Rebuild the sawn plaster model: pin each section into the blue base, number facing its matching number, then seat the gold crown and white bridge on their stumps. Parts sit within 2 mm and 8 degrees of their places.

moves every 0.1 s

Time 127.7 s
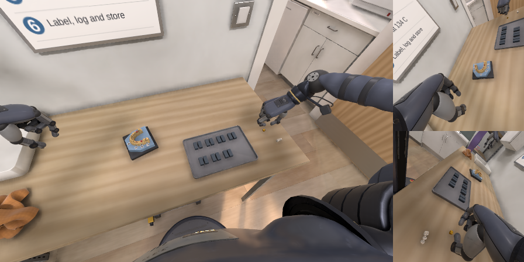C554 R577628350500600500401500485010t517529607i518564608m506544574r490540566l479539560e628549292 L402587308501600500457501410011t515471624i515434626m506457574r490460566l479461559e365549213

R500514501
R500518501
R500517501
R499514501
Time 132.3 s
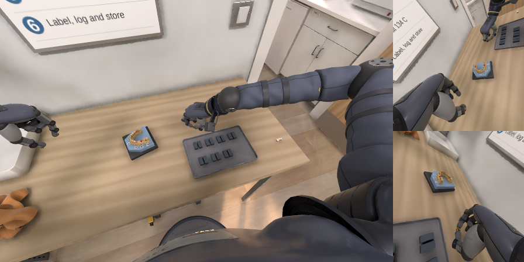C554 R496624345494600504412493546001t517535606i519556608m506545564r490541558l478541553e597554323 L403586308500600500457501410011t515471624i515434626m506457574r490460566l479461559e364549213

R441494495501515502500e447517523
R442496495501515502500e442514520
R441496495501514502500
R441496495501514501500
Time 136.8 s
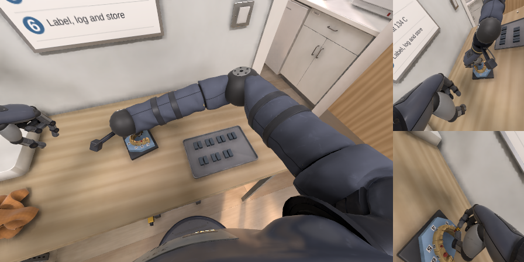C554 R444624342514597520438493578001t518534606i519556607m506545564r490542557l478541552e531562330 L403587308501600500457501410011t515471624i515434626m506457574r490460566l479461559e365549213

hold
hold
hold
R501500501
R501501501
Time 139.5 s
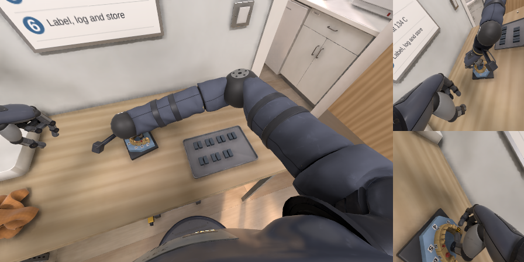C554 R444626343515597521438492578009t518530606i518563608m506544569r490541560l478541555e531563330 L403587308501600500457501410011t515471624i515434626m506457574r490460566l479461559e365549213

Rm500500505r500499505
R500495500r500500502l500500502
R501490499r500500502
R507485499500497499500m500500501e510487505
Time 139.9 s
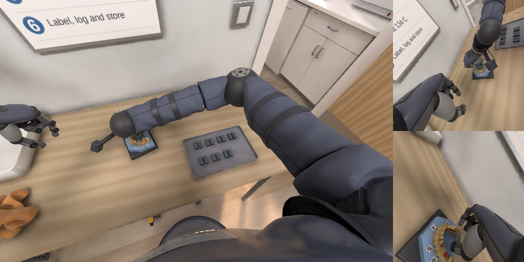C554 R444624342515597521438492578009t518530606i518564608m506544573r490540565l479539559e531562330 L403587308501600500457501410011t515471624i515434626m506457574r490460566l479461559e365549213

R514483500499492499500e520484508
R525486500498487499500e534485510 L501499500500500501500
R536490499498481498500
R546495499498476497500
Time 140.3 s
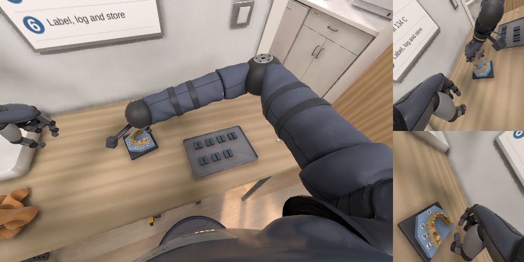C554 R455618342512597522424495564009t518530606i518564608m506544574r490540566l478539559e546556334 L403586308500600500457500410011t515471624i515434626m506457574r490460566l479461559e365549213

R551499499497473497500
R552500499496472497500e568485496 Le501500500
R552500499496471497500e564480491 Le501500500
R552500498497471497500e559479486 Le501500500
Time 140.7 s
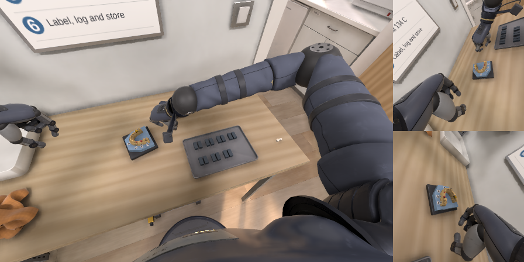C554 R477618341508597522404501527009t518530606i518564608m506544574r490540566l478539559e574549332 L403586308500600500457500410011t515471624i515434626m506457574r490460566l479461559e365549213

R551500498497471498500e550477483
R546500499496473498500e539477483
R542500500497476498500
R541501500497477497500
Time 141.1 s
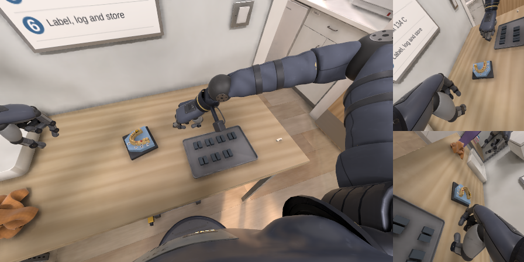C554 R497618340502598521401505487009t518530606i518564608m506544574r490540566l478539559e594541325 L403586308500600500457500410011t515471624i515434626m506457574r490460566l479461559e364549213

R544502499497475497500
R547502499497473497500
R550502500497472497500
R551502499496471497500
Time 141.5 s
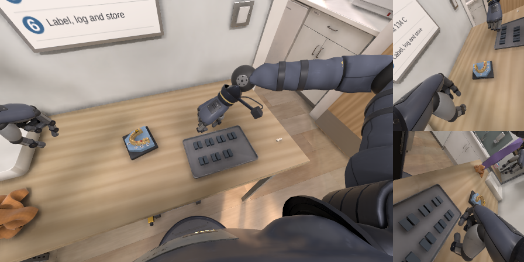C554 R518618340498598518414507449009t518530606i518564608m506544574r490540566l478539559e607546316 L403586308500600500457500410011t515471624i515434626m506457574r490460566l479461559e364549213

R551502498496471497500
R551502499496471497500
R553501499497471496500e509500491
R553500500497471496500e507496493
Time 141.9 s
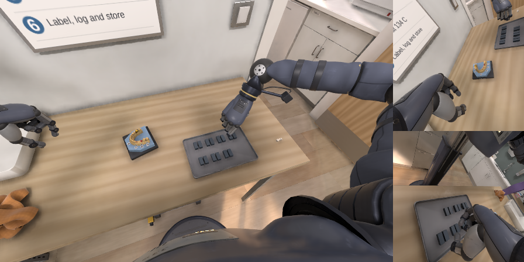C554 R540619339495599512444507417009t518530606i518564608m506544574r490540566l478539559e614549311 L403586308500600500457500410011t515471624i515434626m506457574r490460566l479461559e365549213

R552500500497471496500
R551501500497471496500
R552501500497471496500
R552501499496471495500
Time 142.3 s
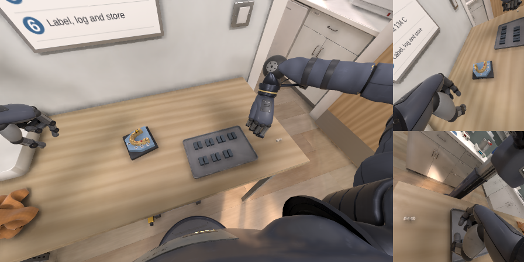C554 R563619338495600506485505401009t518530606i518564608m506544574r490540566l478539559e617549307 L403587308500600500457500410011t515471624i515434626m506457574r490460566l479461559e365549213

R551501499497471495500e505497493
R547503500497473496500e506497493
R538506500497478497500e505500494
R529510500498483497500
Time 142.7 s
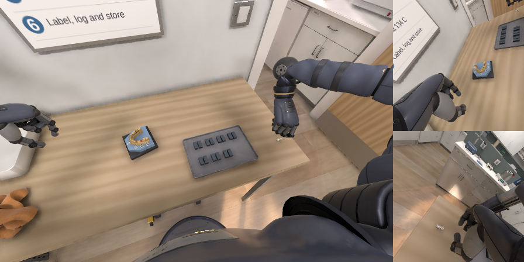C554 R583620337498600501524501403009t518530606i518564608m506544574r490540566l478539559e620548303 L403586308500600500457500410011t515471624i515434626m506457574r490460566l479461559e365549213

R518513500499489497500
R509514500500495498500
R503511500500498499500
R500507500
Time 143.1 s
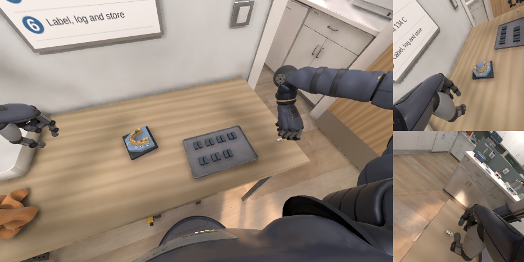C554 R588626337500600500535500406009t518530606i518564608m506544574r490540566l478539559e620549303 L403586308500600500457500410011t515471624i515434626m506457574r490460566l479461559e365549213

hold
hold
hold
R501505499
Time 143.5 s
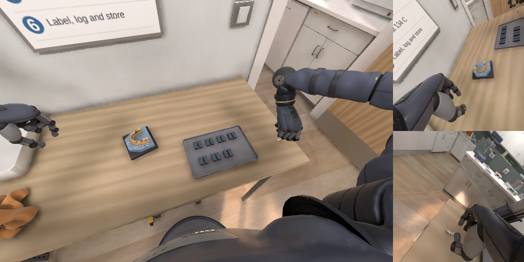C554 R588627337500600500535500406009t518530606i518564608m506544574r490540566l478539559e620550304 L403586308500600500457500410011t515471624i515434626m506457574r490460566l479461559e365549213

R501511499
R500516500
R500518500
R500518499
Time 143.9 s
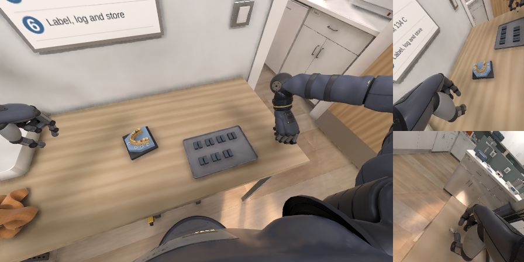C554 R588633337500600500534500406009t518530606i518564608m506544574r490540566l478539559e619552305 L403586308500600500457500410011t515471624i515434626m506457574r490460566l479461559e365549213

R500515499
R500511499
R500507499
hold
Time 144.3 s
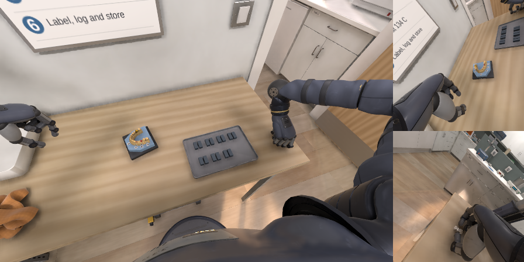C554 R588638337500600499535499406009t518530606i518564607m506544574r490540566l478539559e618553306 L403586308500600500457500410011t515471624i515434626m506457574r490460566l479461559e365549213

hold
R499501501t500504500i500497501
Rt500505500i500496501
hold
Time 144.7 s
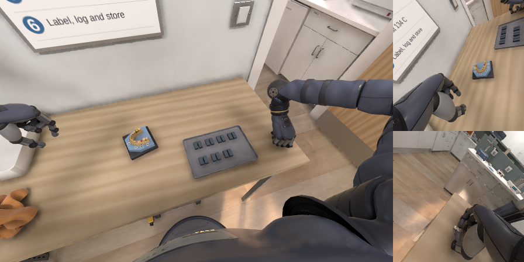C554 R588638337500600500535499406004t518533606i518561608m506544574r490540566l478539559e618553306 L403586308500600500457500410011t515471624i515434626m506457574r490460566l479461559e365549213

Ri501495500
Ri501495500
Rt500501500
Rt500502500i500496501
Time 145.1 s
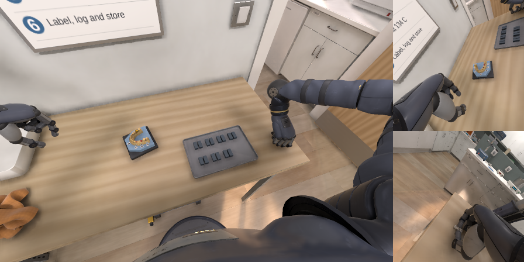C554 R588638337500600500534499406000t518535606i519557607m506544574r490540566l478539559e618553306 L403586308500600500457500410011t515471624i515434626m506457574r490460566l479461559e365549213

Rt500500499i500499500
Rt500502498i500497498m500500497r500501498l500500498
Rr500500497l501500497
R499499501t500504499i500496499m500500497
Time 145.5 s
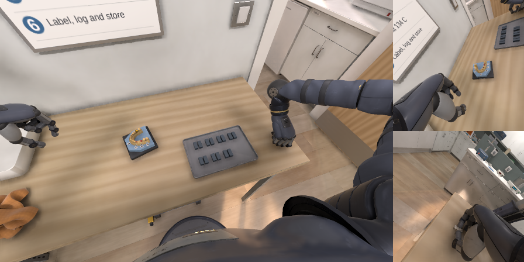C554 R588638337500600500534499406000t517535605i519556607m506544571r490540563l479539557e618553306 L403586308500600500457500410011t515471624i515434626m506457574r490460566l479461559e365549213

R499496500m500500497r500500497l501501498
R500490500m500500497r500500497l500500498
R501485500i501496498m500500497l500500498
R500485499t501502499i501497498m500500497r500501497l500500498
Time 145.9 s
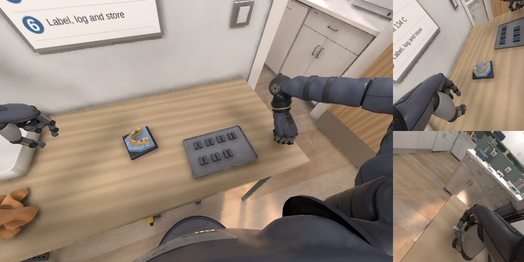C554 R588633337500600500535500406000t517536606i519555608m506544568r490540560l479540555e619552305 L403586308500600500457500410011t515471624i515434626m506457574r490460566l479461559e365549213

R499489499r500501499l500501499e503493497
R500494500i500498499m500500499
Rt500502499m500500501l500500501
R500500500
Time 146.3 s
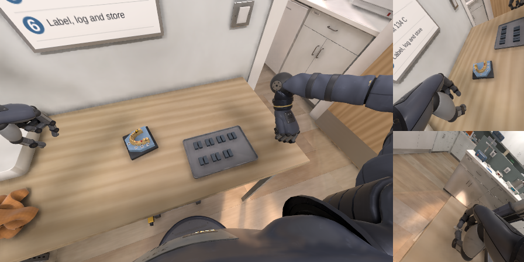C554 R588631337500600500535500406000t518535606i519555608m506544567r490541560l478540554e619551304 L403586308500600500457500410011t515471624i515434626m506457574r490460566l479461559e365549213

hold
R499499500
R495497499502502498500
R489494499505505496500
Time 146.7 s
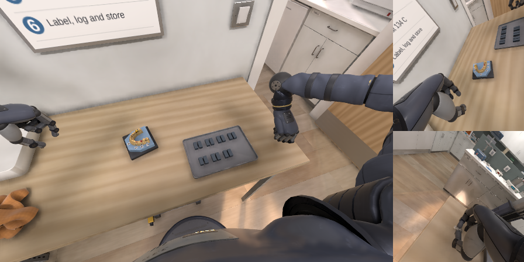C554 R586630337502600502532501405000t518535606i519555608m506544567r490541560l478540555e619551305 L403586308500600500457500410011t515471624i515434626m506457574r490460566l479461559e364549213

R481489499508509493500
R474483497511512490500
R468480496514515487500l501500499
R464479495516518485500m500500499
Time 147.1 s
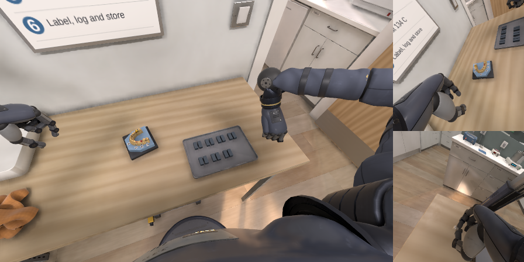C554 R575623336521596518514515402000t518535606i519555608m506544567r490541560l479540554e617549307 L403586308500600500457500410011t515471624i515434626m506457574r490460566l479461559e364549213

R462479496517519485500t500503499i500497498r500501499e478488521
R461481497517519485500i501497498
R460485497517520485500
R460490497517520486500
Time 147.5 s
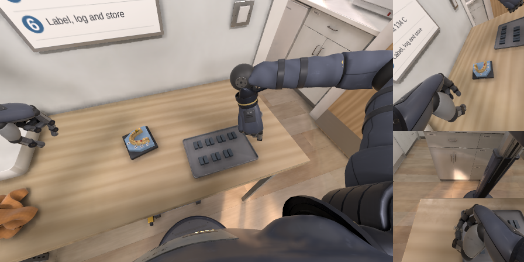C554 R558614335550581531493540409000t517536606i519555607m507544566r490542559l479540554e605544318 L403586308500600500457500410011t515471624i515434626m506457574r490460566l479461559e365549213

R461495497517520489500
R462499498519520493500m500500499l500501499
R463501498520521496500
R463502498520521497500t501504499i500496498r499500499e467494514
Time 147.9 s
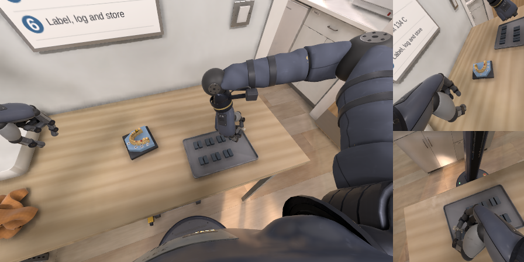C554 R542613334569565533472565429000t517536606i519555607m507544566r490542559l479541553e588543327 L403586308500600500457500410011t515471624i515434626m506457574r490460566l479461559e365549213

R463502498521521498500m500501499
R463501498522521499500
R464501498521521499500r500501499
R465501499520521500500
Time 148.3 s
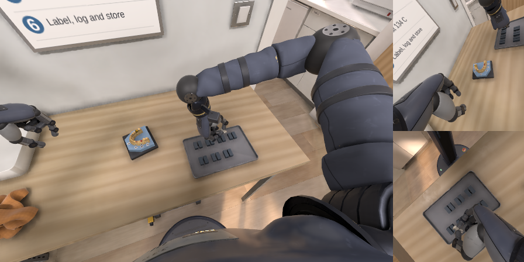C554 R526613334580552528458584466000t518536606i519555607m507545565r490542558l478541553e572541333 L403586308500600500457500410011t515471624i515434626m506457574r490460566l479461559e365549213

R465500499520521502500
R464499499519521505500
R463499499518521509500e473495501
R463499499518521511500
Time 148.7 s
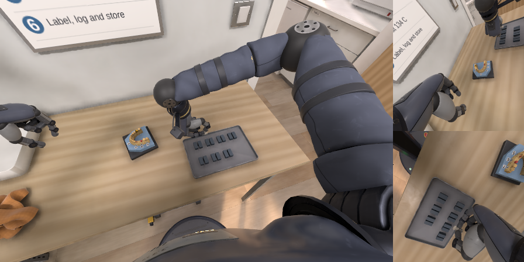C554 R510613333583554516445583506000t518536606i519555607m507545565r490543558l478541553e558540334 L403586308500600500457500410011t515471624i515434626m506457574r490460566l479461559e365549213

R464499499517521512500
R464499499517521512500
R464498499517521513500
R464498499517520513500
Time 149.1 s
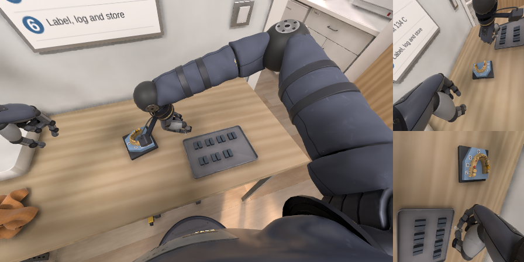C554 R493613332575566506439565545000t518536606i519555607m507545565r490543558l478541553e548540334 L403586308500600500457500410011t515471624i515434626m506457574r490460566l479461559e365549213

R465499498515520514500
R466500498513520516500
R467501498511519519500e487503498
R467503498510518521500e488504498
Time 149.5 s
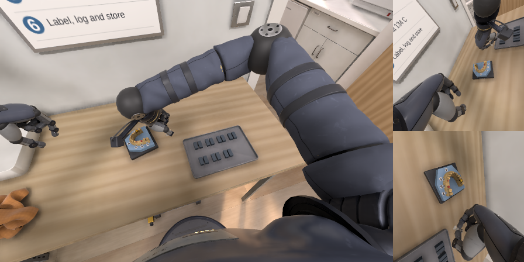C554 R477614332557582500444539573000t518536606i519555607m507545565r490543558l478541553e540541333 L403586308500600500457500410011t515471624i515434626m506457574r490460566l479461559e365549213

R468503498509518522500e492507499
R469504498508518523500e492511499
R469505498508517523500e492512499
R469506498508517523500e489513498 L500500500
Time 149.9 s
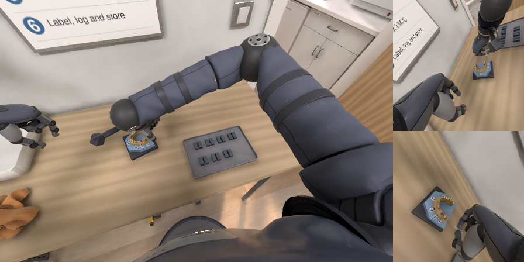C554 R462617331525597500458511590000t518536606i519555607m507545565r490543558l478541553e536545332 L403587308500600500457500410011t515471624i515434626m506457574r490460566l479461559e365549213

R471508497507516521500
R475510496506514518500
R482511497505510513500
R488511499504507509500
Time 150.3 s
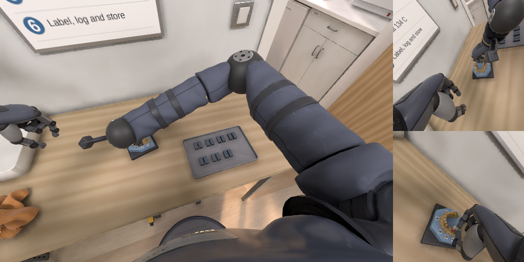C554 R451622330502600506475495597000t518536606i519555607m507545565r490543558l478541553e530553331 L403587308500600500457500410011t515471624i515434626m506457574r490460566l479461559e365549213

R494509500
R498506500
R500504500500500501500
hold
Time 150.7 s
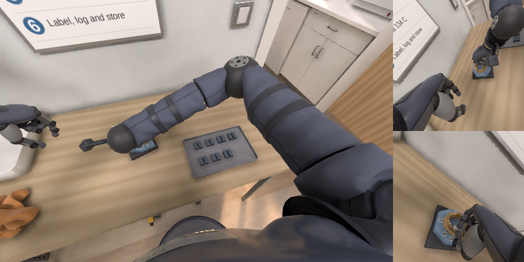C554 R449624330499600507477493597000t518536606i519555607m507545565r490543558l478541553e529555330 L403587308500600500457500410011t515471624i515434626m506457574r490460566l479461559e365549213

hold
R500500500
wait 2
R501500500500499501500
R501501500501498504500
R501502500502498506500
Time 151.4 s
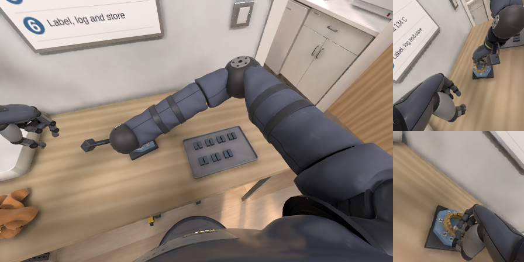C554 R449624330496600508476492597000t518536606i519555607m507545565r490543558l478541553e530556330 L403587308500600500457500410011t515471624i515434626m506457574r490460566l479461559e365549213

R500502500502497508500
R500501501502496509500
R501501501502496508500
R501502500501497507500
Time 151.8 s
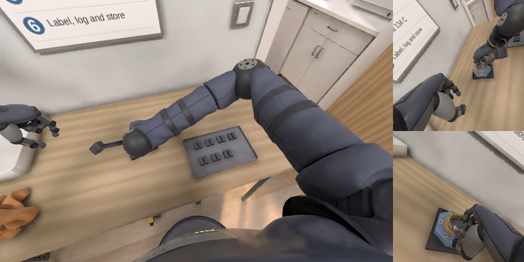C554 R449625330484598510472485595000t518536606i519555607m507545565r490543558l478541553e535558332 L403587308500600500457500410011t515471624i515434626m506457574r490460566l479461559e365549213

R500502500501498505500e507500502
hold
R500500501
hold
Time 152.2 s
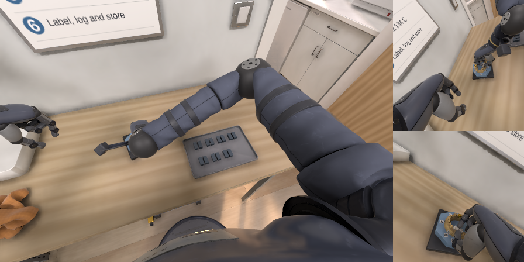C554 R449625331479597511471483594000t518536606i519555607m507545565r490543558l478541553e537558332 L403587308500600500457500410011t515471624i515434626m506457574r490460566l479461559e365549213

hold
hold
hold
R500500500499499503500
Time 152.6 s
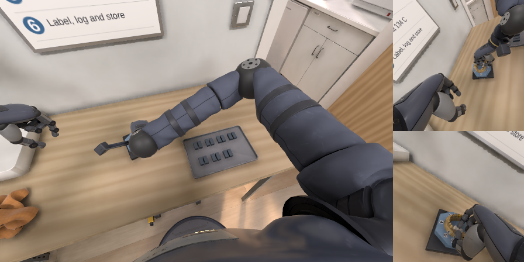C554 R449625331480597511471483594000t518536606i519555607m507545565r490543558l478541553e537558332 L403586308500600500457500410011t515471624i515434626m506457574r490460566l479461559e365549213

R500501500498498506500
R501502500
R501503500
R500503500
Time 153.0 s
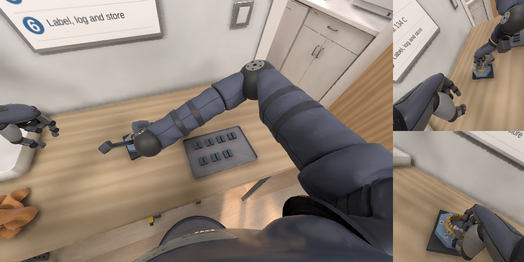C554 R448626331474596509470483594000t518536606i519555607m507545565r490543558l478541553e540559333 L402586308500600500457500410011t515471624i515434626m506457574r490460566l479461559e364549213

R500503500
hold
hold
R501502500497500502500
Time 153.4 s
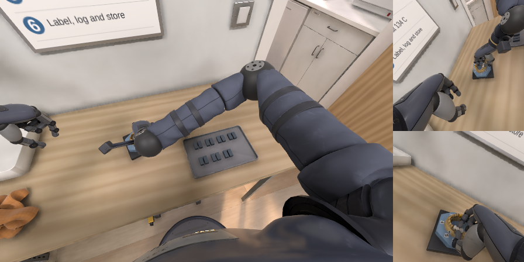C554 R449626331474596509470483594000t518536606i519555607m507545565r490543558l478541553e540560333 L403587308500600500457500410011t515471624i515434626m506457574r490460566l479461559e365549213

R501501500495500503500
R501501499494500503500
R501501499494500503500
R501501499
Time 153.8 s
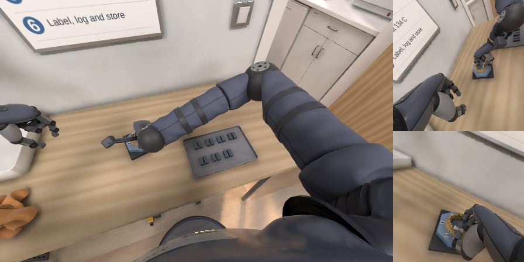C554 R449626330470595501471490595000t518536606i519555607m507545565r490543558l478541553e544561333 L403587308500600500457500410011t515471624i515434626m506457574r490460566l479461559e365549213

R501501499499500501500
hold
hold
hold
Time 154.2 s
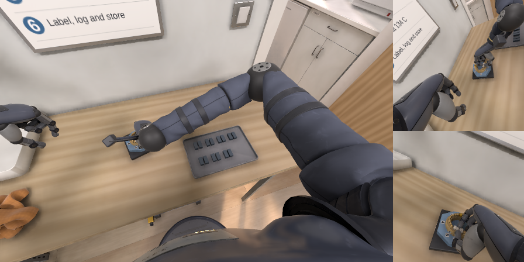C554 R449626330469595500471490595000t518536606i519555607m507545565r490543558l478541553e544561333 L403587308500600500457500410011t515471624i515434626m506457574r490460566l479461559e365549213

R500502500499500503500
R500502500499500505500
R500503499
R500503499499499501500
